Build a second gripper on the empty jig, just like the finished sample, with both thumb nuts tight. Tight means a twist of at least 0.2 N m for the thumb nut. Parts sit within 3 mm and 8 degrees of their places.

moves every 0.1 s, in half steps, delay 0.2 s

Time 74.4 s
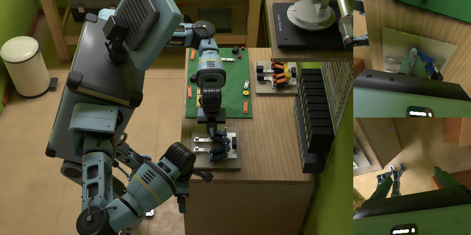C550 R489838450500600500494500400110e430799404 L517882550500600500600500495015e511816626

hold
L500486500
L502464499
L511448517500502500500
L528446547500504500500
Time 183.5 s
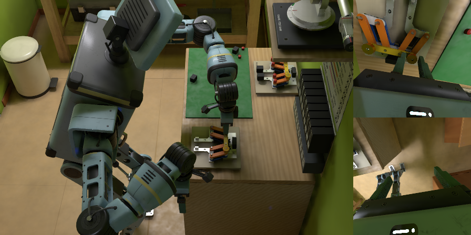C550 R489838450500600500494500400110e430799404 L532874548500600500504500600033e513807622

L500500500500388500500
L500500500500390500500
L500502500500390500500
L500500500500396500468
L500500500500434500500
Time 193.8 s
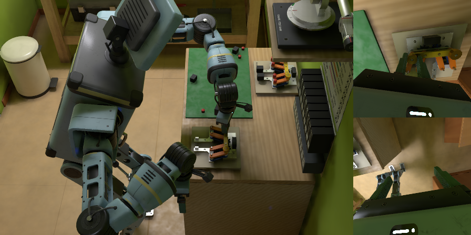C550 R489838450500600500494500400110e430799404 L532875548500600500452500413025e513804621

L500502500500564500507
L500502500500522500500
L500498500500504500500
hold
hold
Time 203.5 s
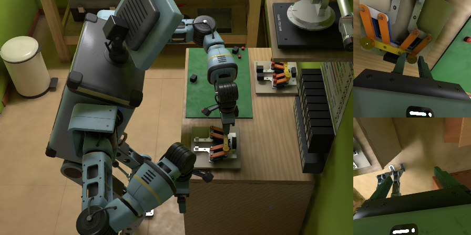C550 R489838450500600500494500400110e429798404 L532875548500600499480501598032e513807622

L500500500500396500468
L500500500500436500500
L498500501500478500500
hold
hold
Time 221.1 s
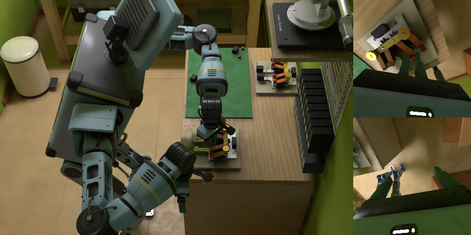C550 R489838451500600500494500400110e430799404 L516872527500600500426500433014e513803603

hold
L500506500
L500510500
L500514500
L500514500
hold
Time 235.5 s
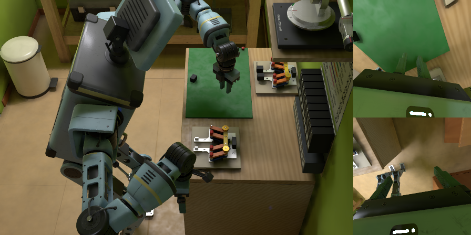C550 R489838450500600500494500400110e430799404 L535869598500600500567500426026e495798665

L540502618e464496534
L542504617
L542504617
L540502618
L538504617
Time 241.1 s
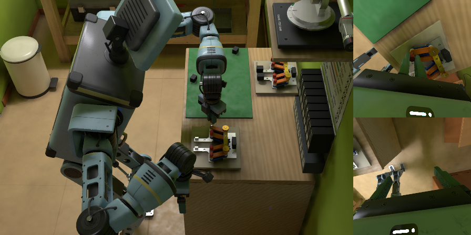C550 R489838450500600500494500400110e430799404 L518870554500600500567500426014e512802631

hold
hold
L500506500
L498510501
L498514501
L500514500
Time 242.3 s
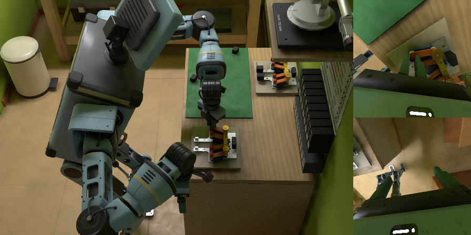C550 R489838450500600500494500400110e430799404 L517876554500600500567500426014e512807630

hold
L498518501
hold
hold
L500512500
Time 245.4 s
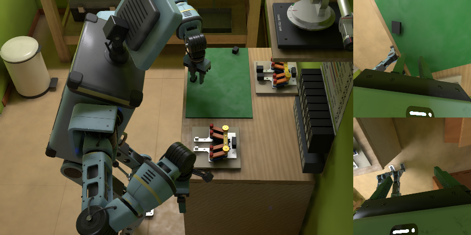C550 R489838450500600500494500400110e429799404 L504870617500600500582500443033e474802684

L489536557503494501500
L496540521
L499526503
L500508500
hold
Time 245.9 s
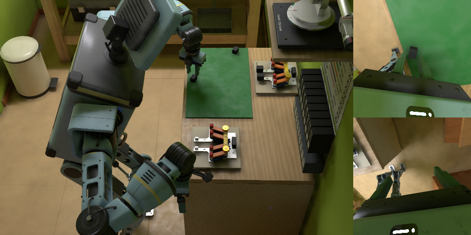C550 R489838450500600500494500400110e429799404 L501879634500600500586501449033e455803692

hold
L502516499
L504532498
L503536501
L500530500
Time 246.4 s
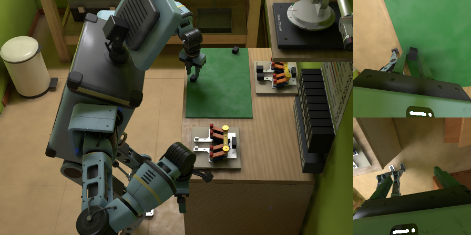C550 R489838450500600500494500400110e429799404 L501881634500600501586501449033e456804692

L500518500
hold
hold
L500500500500500500467
hold
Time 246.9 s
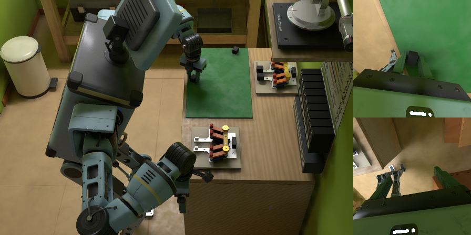C550 R489838450500600500494500400110e430799404 L501887634500600501586501449033e458805691

hold
hold
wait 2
L500478489500494500500
L500458470500482500500
L500462433500462500500
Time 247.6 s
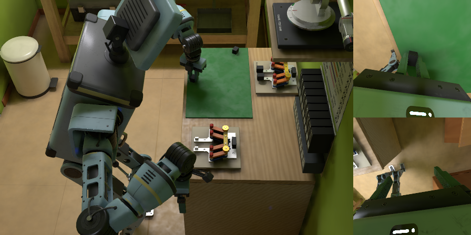C550 R489838450500600500494500400110e430799404 L501887634500600501586501449021e458805691

L500476400500444500500e588498461
L499484383500436500500
L500486381500434500500
L500486379498430501500
L501486376497428499500e599514405
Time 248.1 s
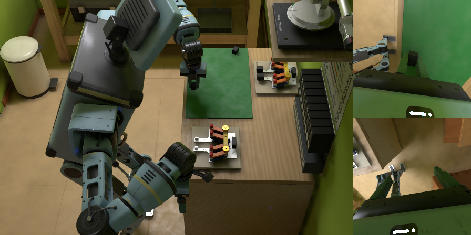C550 R489838450500600500494500400110e430799404 L501878610500600501600500492021e475805683

L502486374499428498500e594514392
L503486376500428500500e582514384
L501486376498428501500e566516384
L500488379499428498500e555514382
L500486379499428498500e545512378
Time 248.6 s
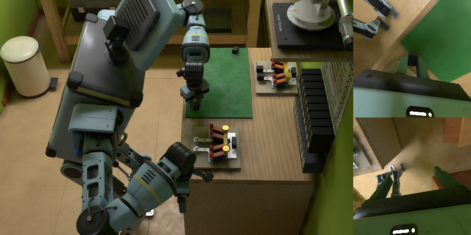C550 R489838450500600500494500400110e430799404 L502874577500600500583500555021e501809656

L499486377500428500500e534510378
L499488377500428500500e523510378
L500488379499430498500e511508381
L499504403497444499500e502512406
L499524435497462499500
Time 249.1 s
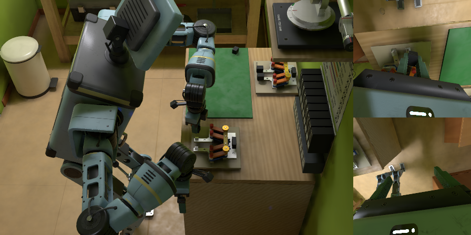C550 R489838450500600500494500400110e430799404 L502871543500600501531499595021e512812623

L500534470498480501500
L502530490
L502520499
L500506500499500498500
hold
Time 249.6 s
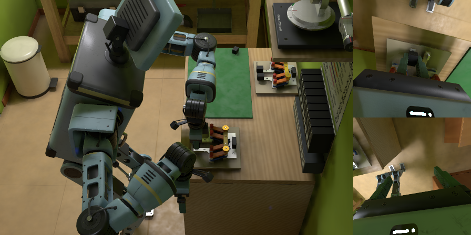C550 R489838450500600500494500400110e430799404 L502877531499600500506500600021e512817607

hold
L501506502
L501510502
L501514502
L500514500
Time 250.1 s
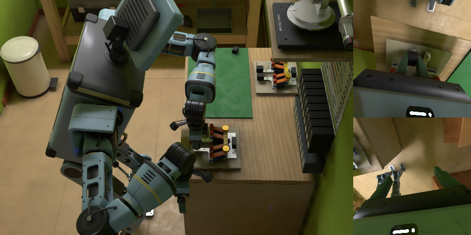C550 R489838450500600500494500400110e430799404 L502878531500600499506501600021e512817607

L500510500
hold
hold
L500508500
L500518500
L500522500
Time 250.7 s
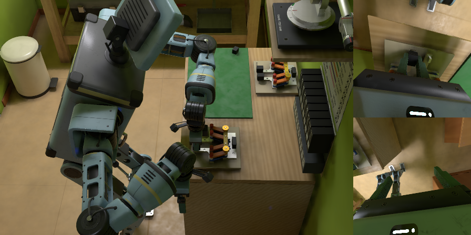C550 R489838450500600500494500400110e430799404 L501880531500600499506501600021e512819608

L500518500
L500518500
hold
hold
L500512500
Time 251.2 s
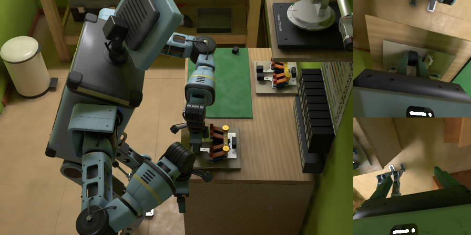C550 R489838451500600500494500400110e430799404 L501882531500600500506500600021e511820607

L500506500
L500498500
L500494500
L500492500
hold
hold
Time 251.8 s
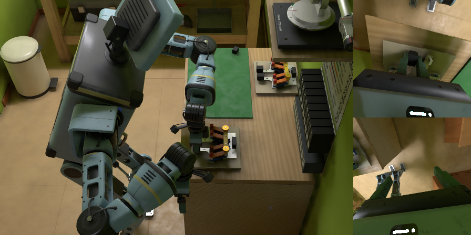C550 R489838450500600500494500400110e430799404 L501882531500600500506500600021e511820607

hold
L500500500
L500504500501500497515
L500504500501500497507
hold
L500502500500500500500
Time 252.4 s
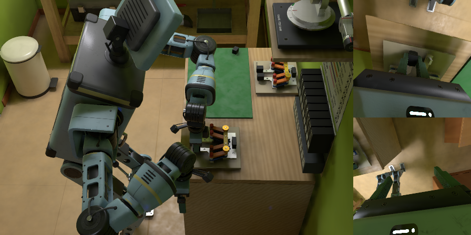C550 R489838450500600500494500400110e430799404 L501882531500600500506500600022e511820607

L500498500
L500474500
L501450508
L513442538500492500500
L525448572500484500505
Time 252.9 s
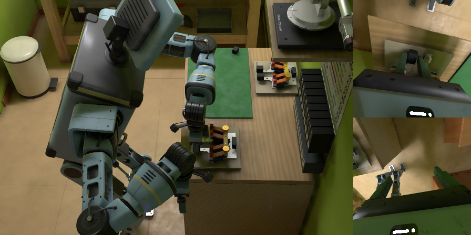C550 R489838450500600500494500400110e430799404 L501878531500600500506500600028e512819607

L535470600500480500500
L539492614500476500500
L542502617501474502500e477490618
L542502617501476502500
L542500617500476500500
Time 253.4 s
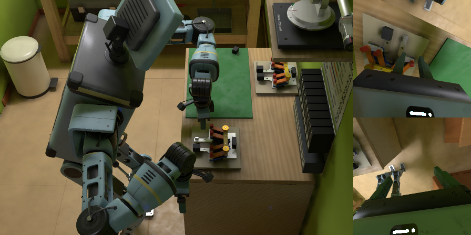C550 R489838450500600500494500400110e429799404 L509870555500600500489500599033e511813629

L541500619500476500500
L543500619502476499500
L544502616503476501500
L543502614501474502500e445486577
L542502617500474500500e442484569
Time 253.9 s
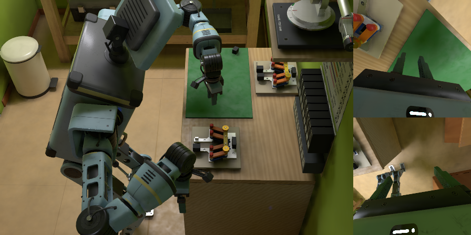C550 R489838450500600500494500400110e429799404 L521870587500600500467500594033e499811658

L542502617502476499500e443488561
L542502617502476499500e447492550
L541502615500476500500e449494545
L541500615500476500500e456492535
L542500617502474499500e462490529
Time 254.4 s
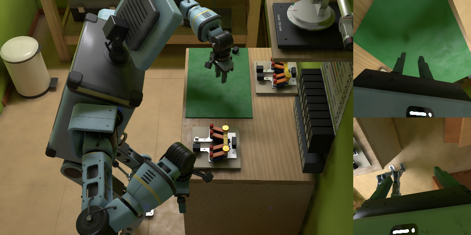C550 R489838450500600500494500400110e429799404 L532871619500600500446500584033e484808676

L542502617502474499500
L542502617500476500500
L541500619500476500500
L541500619502476499500
L539502616502476499500
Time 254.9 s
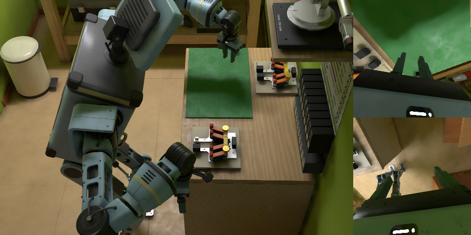C550 R489838450500600500494500400110e429799404 L543871651499600499427500569033e475806683

L538514601502478499500
L532526582502482499500
L518538549502490499500
L507540517
L503526501
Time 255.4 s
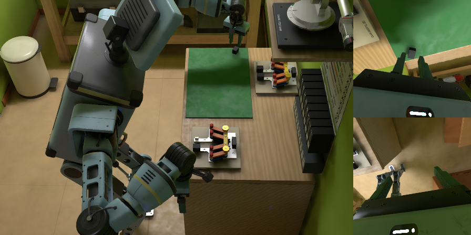C550 R489838450500600500494500400110e429799404 L552873677499600500416500554033e476808682

L501508497
hold
hold
L500516500
L500532500
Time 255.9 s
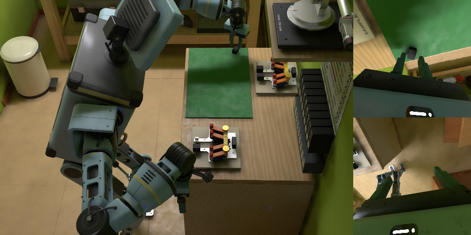C550 R489838450500600500494500400110e430799404 L553879679500600500415500553033e477810681

L499538498e507504495
L500532500e505504496
L500518500
hold
L500500500
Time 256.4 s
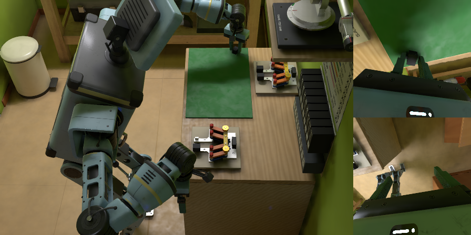C550 R489838450500600500494500400110e430799404 L553887679500600500415500553033e478812680

L500500500500500500467
hold
hold
hold
hold
hold
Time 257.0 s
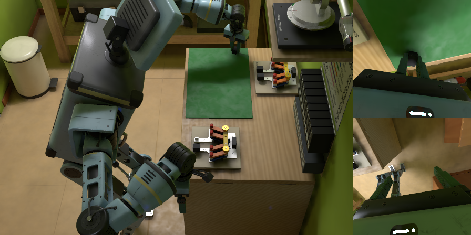C550 R489838450500600500494500400110e430799404 L553887679500600500415500553022e479812680

L495478489500502500500
L489458474500506500500
L477460438499514498500
L464476402498522501500
L460484387498526501500
L458486383498526501500
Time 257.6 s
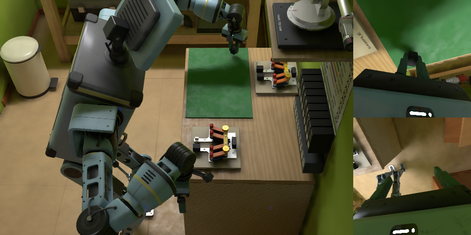C550 R489838450500600500494500400110e430799404 L549880669501600500420500559021e475809683

L455486382501526502500
L455486380501526502500e519496488
L455486382498526501500e525496483
L454488385498526501500e528500480
L454490385498528501500e538504471
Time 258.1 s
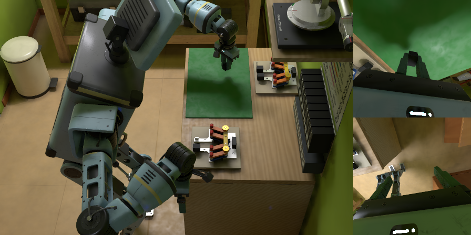C550 R489838450500600500494500400110e430799404 L539876640500600501435500576021e476809682

L456488384498528501500e546504464
L456488384500526500500
L456486384500526500500
L454488383501526502500
L454490383498526501500e561506423
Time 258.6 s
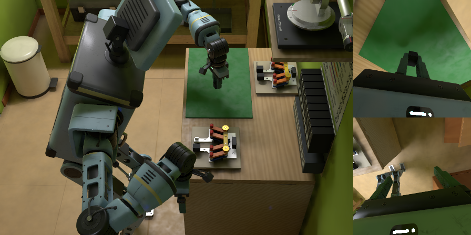C550 R489838450500600500494500400110e430799404 L526873606501600500458500591021e486809674

L455490382498526501500e561502416
L455488382500526500500e559502406
L454488383500526500500e553504398
L456486384498526501500e546502392
L456486384498526501500e539500384
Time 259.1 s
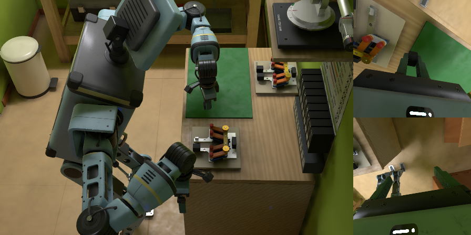C550 R489838450500600500494500400110e430799404 L513870573500600500482500598021e503811653

L458490388500526500500
L467506410500520500500
L477526440498514501500
L490534470
L497534493
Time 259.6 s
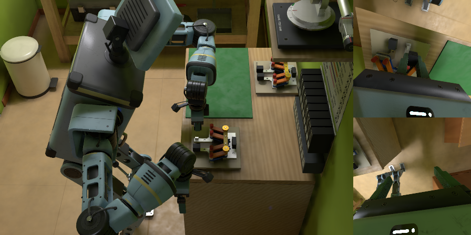C550 R489838450500600500494500400110e430799404 L503869545500600501503499600021e512812623

L500532500
L501528502
L501516502
hold
hold
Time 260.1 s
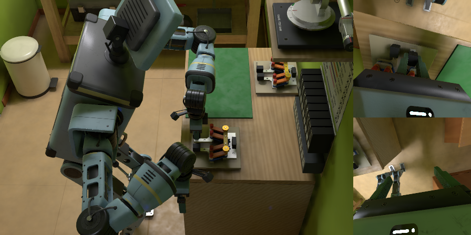C550 R489838450500600500494500400110e430799404 L502877543500600500505500600021e512817620

L500504500500502500500
L500510500
L500514500
L500514500
L500508500
hold
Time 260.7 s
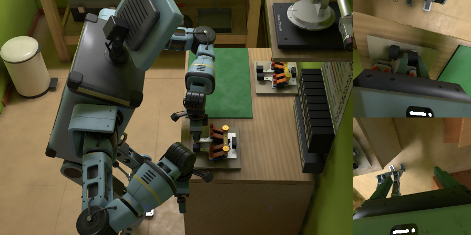C550 R489838450500600500494500400110e430799404 L502879543500600500506500600021e512818620

hold
L500510500
L500518500
L500522500
L500518500
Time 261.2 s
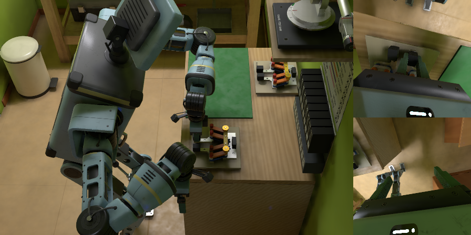C550 R489838450500600500494500400110e430799404 L502881543500600500506500600021e511819620

L500518500
hold
hold
L500512500
L500504500
L500498500
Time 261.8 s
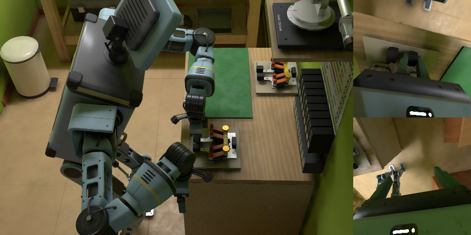C550 R489838451500600500494500400110e430799404 L502882543500600500506500600021e511820619

L499492498
hold
L500494500
hold
hold
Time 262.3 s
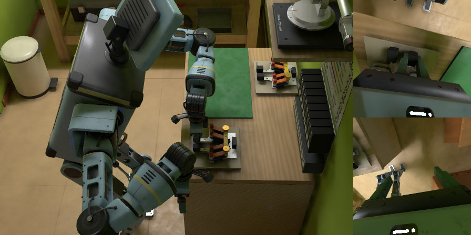C550 R489838450500600500494500400110e430799404 L502882543499600500506500600021e511820619

L500502500
L500506500501500497515
L500504500501500497507
hold
hold
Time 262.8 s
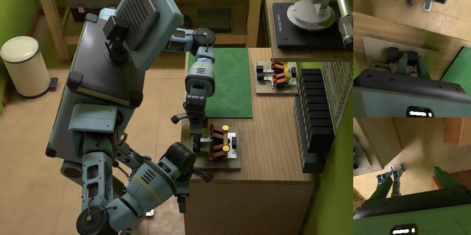C550 R489838450500600500494500400110e430799404 L502882543500600500506500600031e511820619

L500496500
L500476500
L501450502
L499420507e508452510
L496400517500500500540e509438516
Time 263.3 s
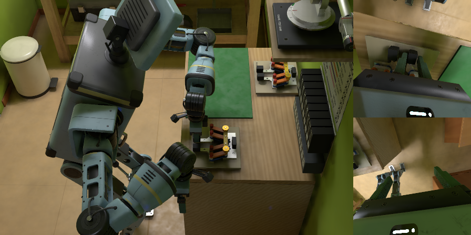C550 R489838450500600500494500400110e430799404 L502879543500600500506500600028e511819619

L490400539500500500540
L482416555501500502540
L483436553501500502540
L487458538501500502540
L492480518500500500529
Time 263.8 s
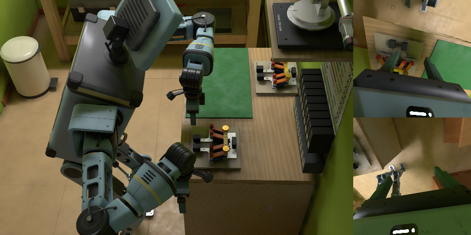C550 R489838450500600500494500400110e430799404 L499855552500600500506500600074e512806627

L498494505
hold
hold
hold
hold
